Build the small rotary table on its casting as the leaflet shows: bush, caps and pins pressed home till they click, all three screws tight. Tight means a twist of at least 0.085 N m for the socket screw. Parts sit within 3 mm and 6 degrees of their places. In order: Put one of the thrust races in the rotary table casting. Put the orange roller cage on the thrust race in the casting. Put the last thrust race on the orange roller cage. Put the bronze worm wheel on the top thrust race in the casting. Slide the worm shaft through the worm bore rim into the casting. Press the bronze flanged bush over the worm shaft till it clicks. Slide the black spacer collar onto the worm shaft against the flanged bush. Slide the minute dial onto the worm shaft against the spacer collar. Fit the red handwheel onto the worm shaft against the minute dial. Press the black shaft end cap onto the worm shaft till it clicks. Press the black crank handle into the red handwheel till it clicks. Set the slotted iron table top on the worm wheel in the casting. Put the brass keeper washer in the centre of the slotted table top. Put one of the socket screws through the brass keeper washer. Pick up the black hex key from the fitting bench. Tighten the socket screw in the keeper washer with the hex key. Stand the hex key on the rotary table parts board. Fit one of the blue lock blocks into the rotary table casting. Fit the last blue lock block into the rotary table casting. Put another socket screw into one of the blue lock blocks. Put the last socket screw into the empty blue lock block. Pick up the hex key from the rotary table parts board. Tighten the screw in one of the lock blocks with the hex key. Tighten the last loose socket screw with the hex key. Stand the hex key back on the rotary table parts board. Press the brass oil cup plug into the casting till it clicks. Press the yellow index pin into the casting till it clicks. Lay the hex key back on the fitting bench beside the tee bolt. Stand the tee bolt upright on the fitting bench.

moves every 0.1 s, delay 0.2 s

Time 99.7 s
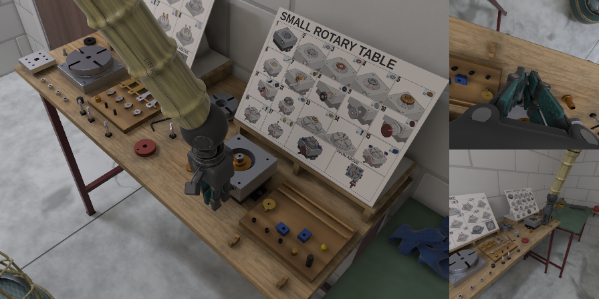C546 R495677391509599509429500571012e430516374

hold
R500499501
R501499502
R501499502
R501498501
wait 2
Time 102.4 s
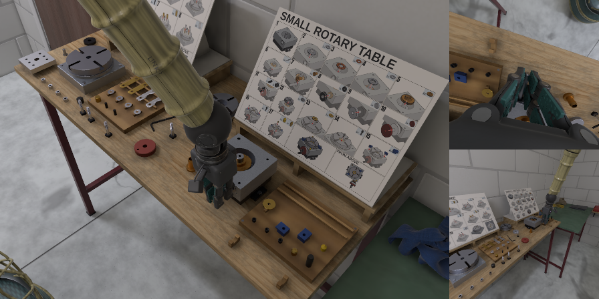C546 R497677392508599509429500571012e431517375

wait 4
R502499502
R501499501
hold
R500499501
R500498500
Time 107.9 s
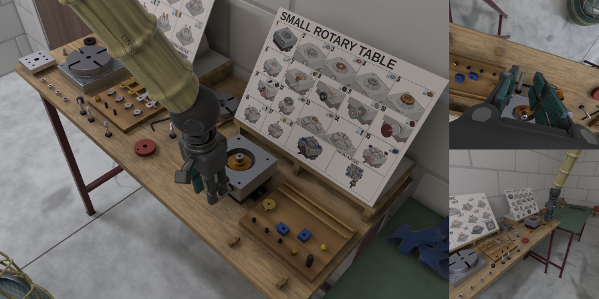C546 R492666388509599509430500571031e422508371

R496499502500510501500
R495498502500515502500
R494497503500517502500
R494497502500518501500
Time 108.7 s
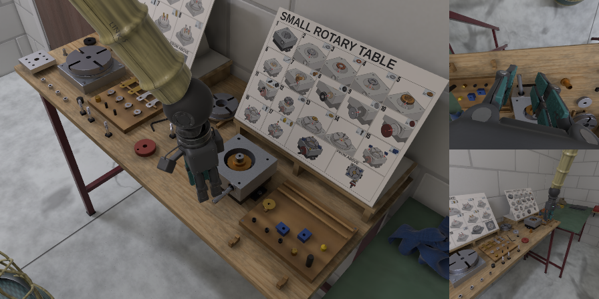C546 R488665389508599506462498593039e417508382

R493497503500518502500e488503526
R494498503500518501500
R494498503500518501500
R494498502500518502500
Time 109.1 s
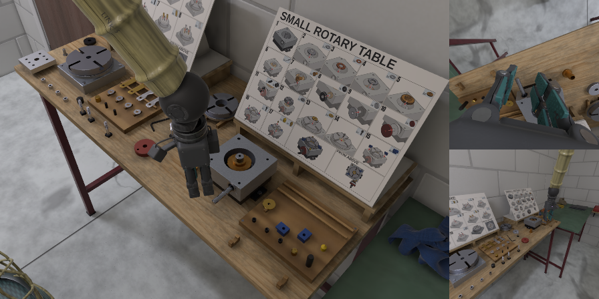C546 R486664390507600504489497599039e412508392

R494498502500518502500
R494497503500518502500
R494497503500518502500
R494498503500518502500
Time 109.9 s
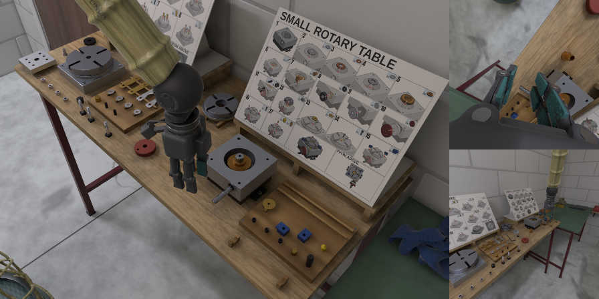C546 R481662393503600501544498590039e403513410

R494498504501518501500
R494499505502518502500
R494501505503517502500
R495502505504517501500
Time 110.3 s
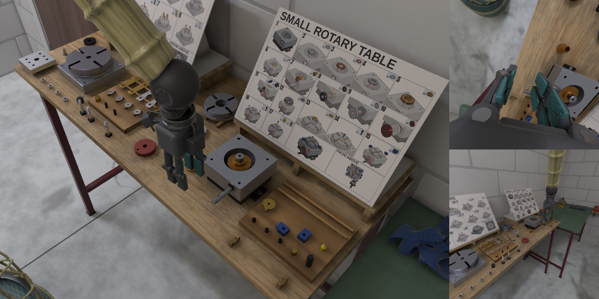C546 R478661394501600502567498574039e399516418

R495502507505518501500
R494502508505517501500
R494503508506517500500
R495503507506517500500e501497496
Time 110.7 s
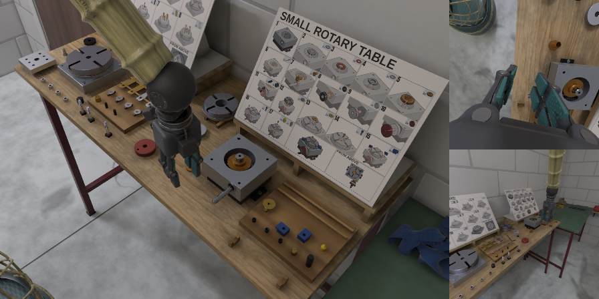C546 R476662397500600508585496553039e399516419

R495502507506517501500
R495503508506517501500
R495503507507518500500
R495503507507517500500e501496493
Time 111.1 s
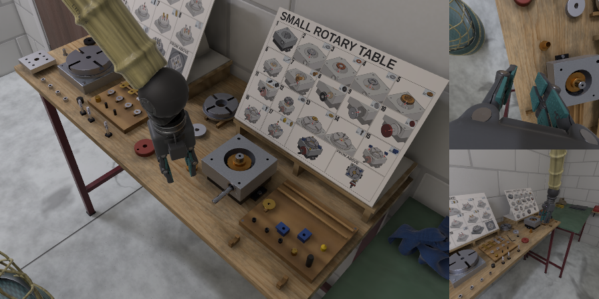C546 R474663400503599516595493529039e399515418

R495502508506517501500
R494503509506517501500
R495503508506518500500
R495503507506517500500
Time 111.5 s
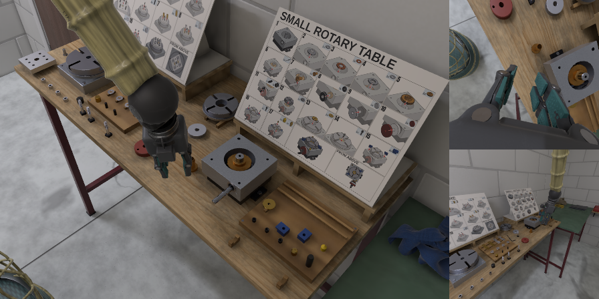C546 R472665404507597524600492502039e399514416

R495502507506517501500
R495502508506517501500e500496495
R495503508506517500500
R495503508507517500500
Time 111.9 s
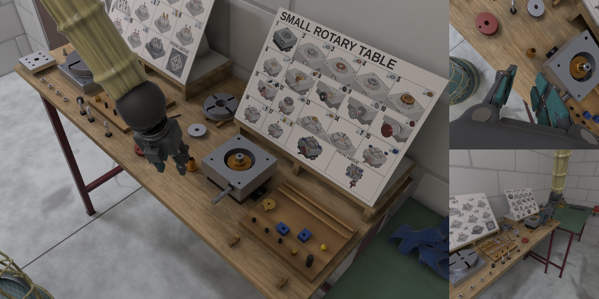C546 R470666407513594530597494475039e399512412

R496504508508516499500e502499495
R497505508509515498500
R498507510511513495500
R499509509513510492500
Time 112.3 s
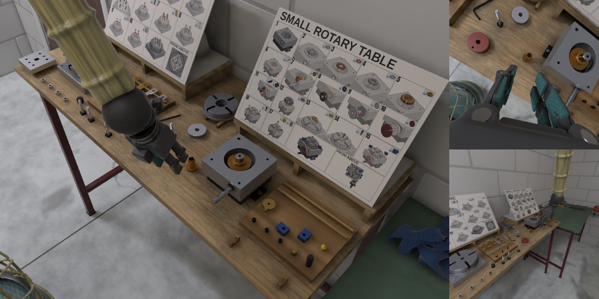C546 R468668410522591536587498451039e400510410

R501511507514507490500
R503511506514504489500
R504511506514503488500
R504511506515503487500e526534518
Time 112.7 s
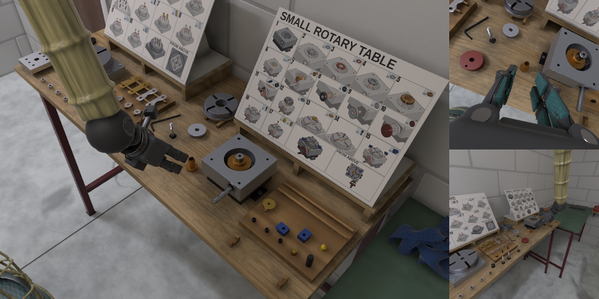C546 R468672414538579548579499439039e403516415

R503511507515503487500
R503512507514503487500
R503512506514503488500
R503511506515503488500
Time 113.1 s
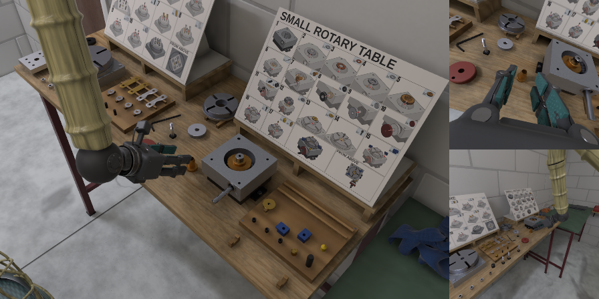C546 R470677417553559560576498435039e414530422

R503510506515503488500e535541499
R502510506513503489500
R501507505510502491500e527529492
R500504503507501494500e523517486
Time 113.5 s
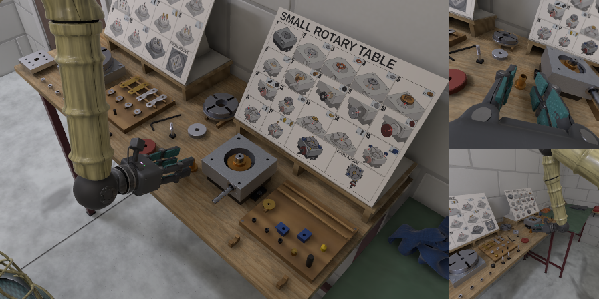C546 R471682419565536567572499430039e428546423

hold
hold
hold
hold
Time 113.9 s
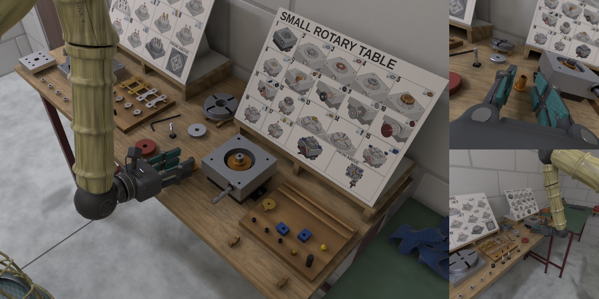C546 R472683420569526568570500429039e437554419

hold
hold
hold
hold
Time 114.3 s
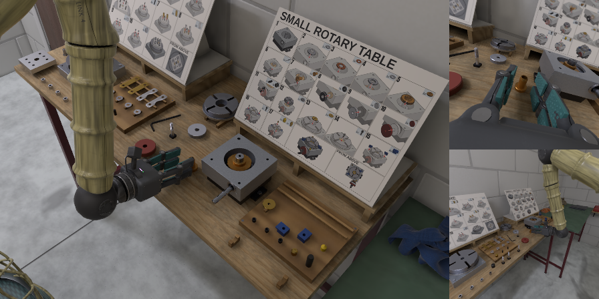C546 R472683420568526568571500429039e437554419

R501501501e505500492
R502502502e509499486
R504503504e510499485
R506503507e509499487
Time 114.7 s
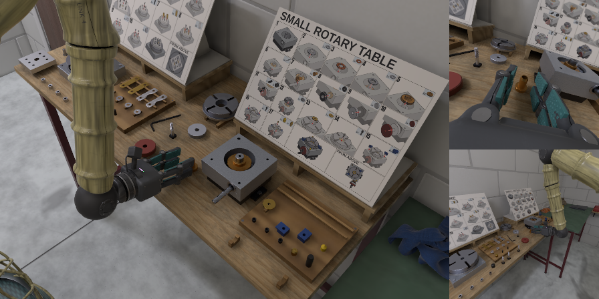C546 R472684421568526568571500429039e438554418

R508502509500500499500
R510502509
R509501509
R507500507
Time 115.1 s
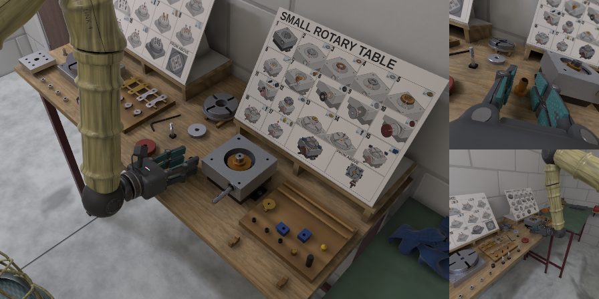C546 R475685424569525568571500429039e441554413

R505500505
R503500503
R501499503
hold
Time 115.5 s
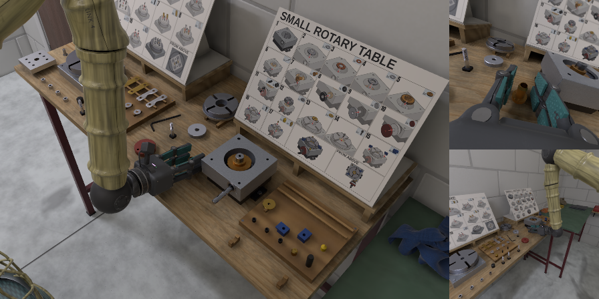C546 R478686427569525568571500429039e441553413

hold
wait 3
R500501499
hold
hold
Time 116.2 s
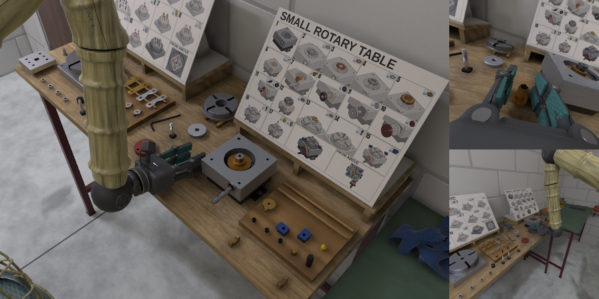C546 R478685427569525568571500429039e441553413

R500499500
hold
hold
hold
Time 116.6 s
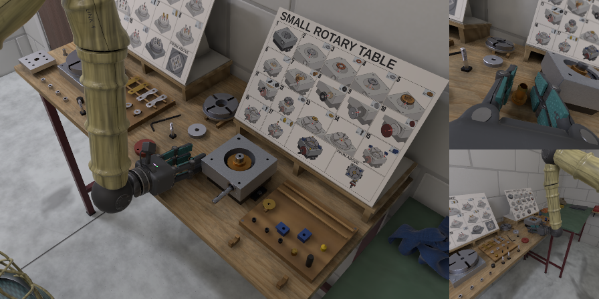C546 R479686427569525568571500429039e441553413

hold
hold
hold
R500500500500500500471
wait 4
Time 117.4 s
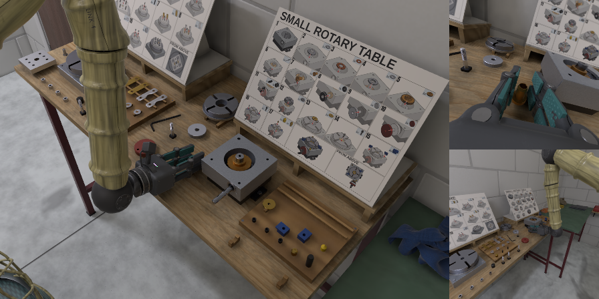C546 R479686427569525568571500429017e441553413

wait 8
R499496500
R499492500
R498487499
R497482498e490483497
R497479496499500502500
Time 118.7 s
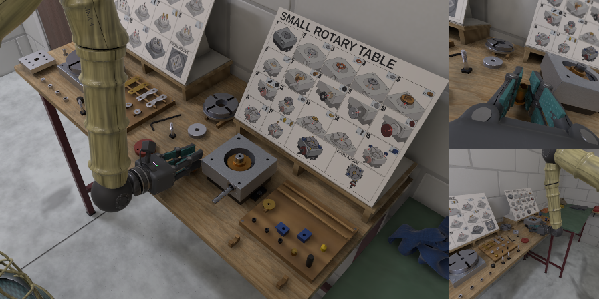C546 R479684427569525568571500429017e440552413

R498479493497500503500
R498483488493500507500
R498488484490500510500e475464494
R498491481489500511500
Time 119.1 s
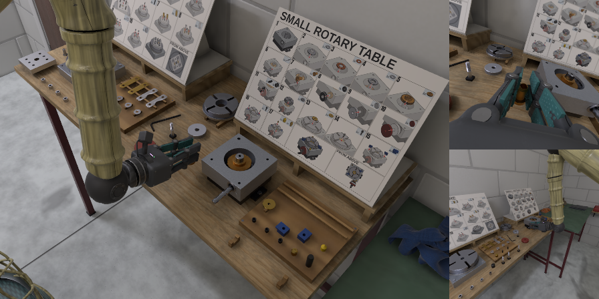C546 R478676425568528568571500429017e435542410

R499493480488500512500
R499494480488500512500
R498494480488500512500
R497494481487500512500
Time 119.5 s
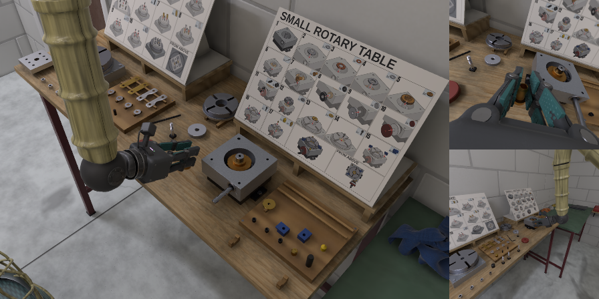C546 R477672417561549562571500430017e425527406

R498495481487500512500
R499495481488500512500
R499496482488500512500
R501499483488500512500
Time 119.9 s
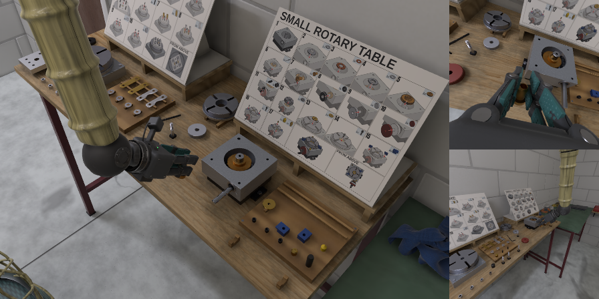C546 R476670408551569551571500430017e416515400

R503501484488500512500
R505504485488500512500
R506506486489500511500e521495431
R505505489491500509500
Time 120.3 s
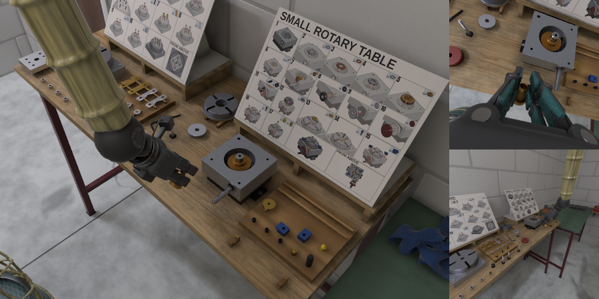C546 R476669400537585537571500430017e415507385

R503503493494500506500
R502501496497500503500
R503500499498500502500e520521433
R503500501497500502500
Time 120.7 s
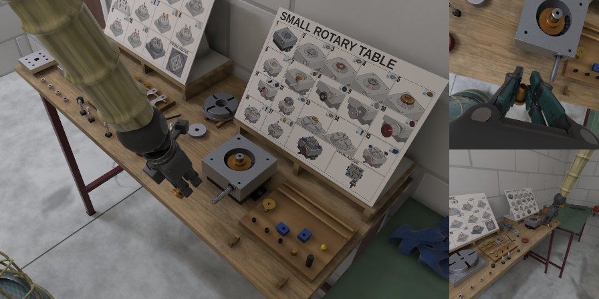C546 R478672395525594525571500430017e425508349

R502501497497500502500
R501501496497500503500
R502503495495500506500
R504505490491500509500
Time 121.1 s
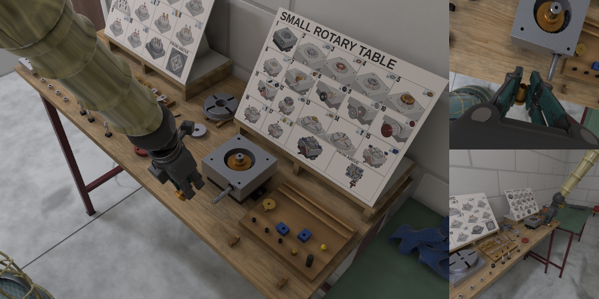C546 R480672394522595521571499430017e432516328

R506507486489500511500
R506507487488500512500
R506506488488499512500
R506506487488499511500
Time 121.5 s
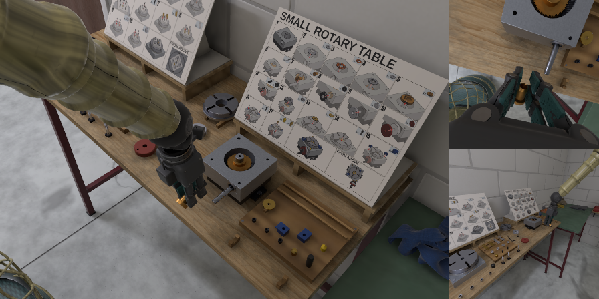C546 R482674390510599510571500430017e439526315

R506507487488500511500
R507508487488500512500
R508507492490500509500
R509507501495500505500
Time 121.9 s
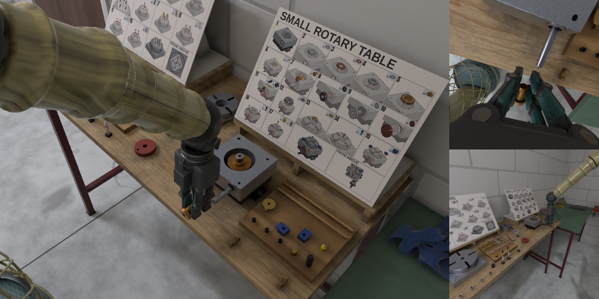C546 R485677384492599492572500430017e446535315

R508505508
R508502509
R508500508
R507500508
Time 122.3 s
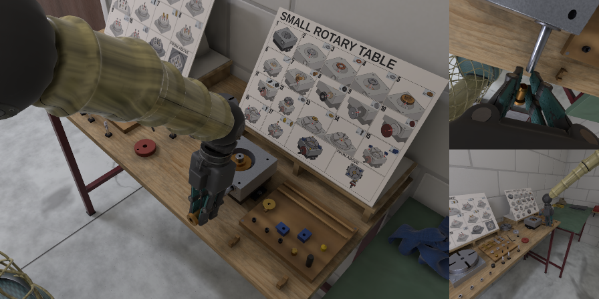C546 R488681383483597483572501430017e451540321

R505499507
R504499504
hold
R500499501
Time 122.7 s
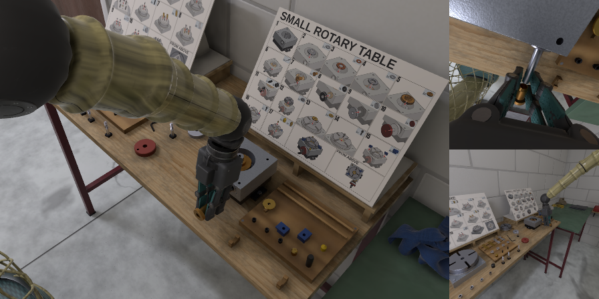C546 R492681387483597483572501430017e453542323

hold
R499499500499500500500
R499499500
hold
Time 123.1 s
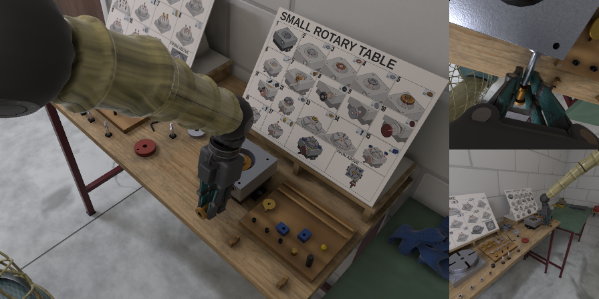C546 R492681387483597483572500430017e453542324

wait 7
R500499501
R500499502
R500498502
R500498502500501500500
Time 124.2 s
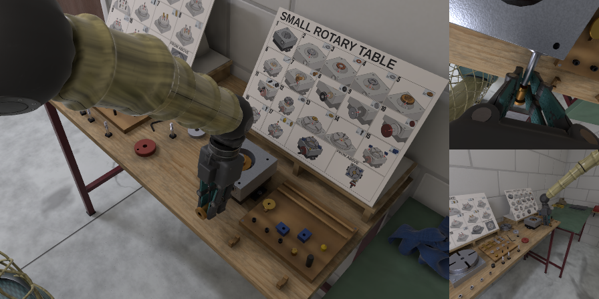C546 R493681387483597483572500430017e453542324

R500499502
R500499502
hold
R500499501
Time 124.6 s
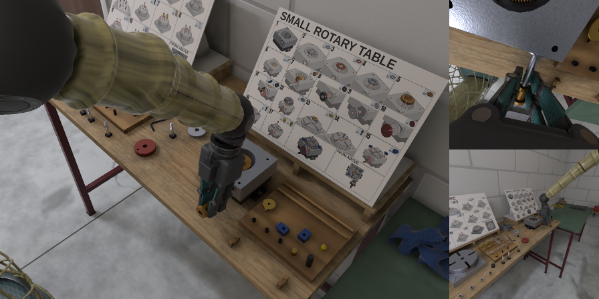C546 R493681388483597483571500430017e453542325

hold
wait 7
R500499501
hold
R501499502
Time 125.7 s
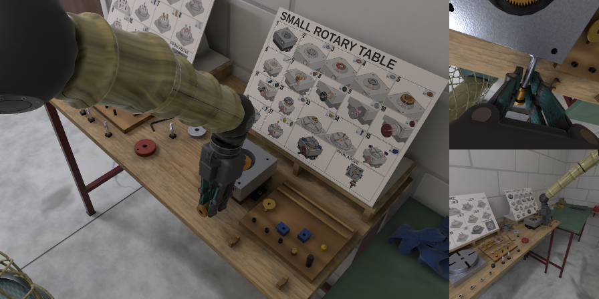C546 R493680388483597483571500430017e453542325

hold
R501499502
R501500501
hold
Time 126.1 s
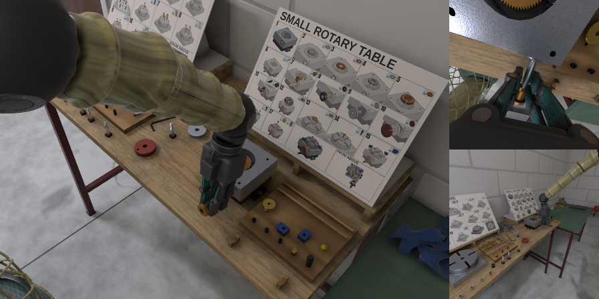C546 R494680389483597483571500430017e454543326

R500499501
hold
hold
hold
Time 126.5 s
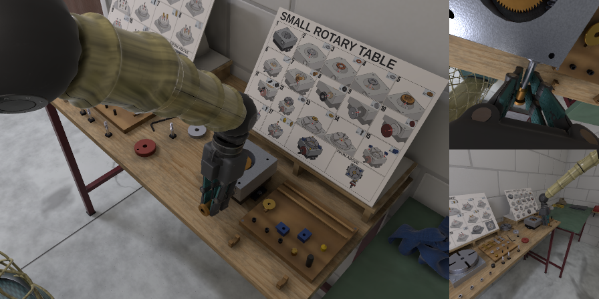C546 R494681389483597483571500430017e454543326

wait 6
R501499501
R502499503
R503500505
R504499505
